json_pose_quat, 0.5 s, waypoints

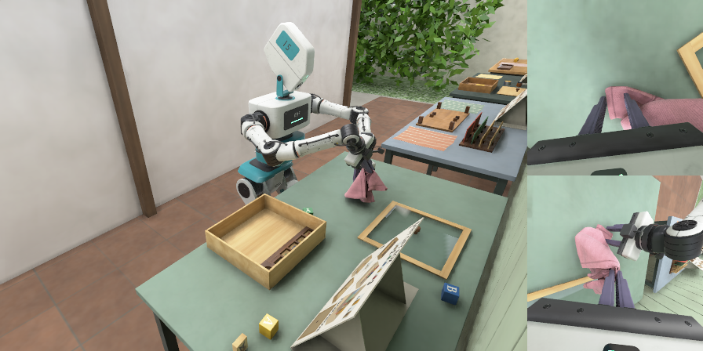R 601 -94 194, 10 64 -76, 12 76 64, 5. L 521 11 15, 0 0 -100, 88 -47 0, 41. Base. Camera 1051 -1226 801, -60 64 -48, 74 67 -3
{"right": {"position": [0.601, -0.094, 0.194], "rotation": [0.027, 0.074, 0.937, 0.342], "gripper": 0.005}, "left": {"position": [0.521, 0.011, 0.015], "rotation": [0.002, -0.857, -0.516, 0.002], "gripper": 0.041}, "base": [0.000, 0.000, 0.000]}

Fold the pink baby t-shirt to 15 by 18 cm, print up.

{"right": {"position": [0.602, -0.094, 0.194], "rotation": [0.027, 0.073, 0.937, 0.341], "gripper": 0.000}, "left": {"position": [0.521, 0.011, 0.011], "rotation": [0.002, -0.857, -0.515, 0.002], "gripper": 0.042}}
